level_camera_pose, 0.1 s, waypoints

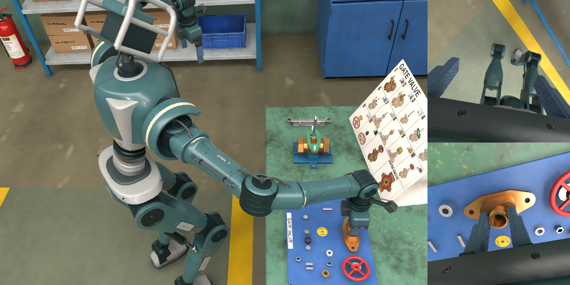R 311 1144 704, 0 100 0, -8 0 -100, 26. L -165 909 1329, 0 100 0, 53 0 -85, 110. Base. Camera 1196, -7 72 69, 100 9 0
R578786426500600500492500400026 L459727582500600500553500415110 B500500500

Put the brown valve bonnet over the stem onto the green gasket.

R578786426500600500493500400000
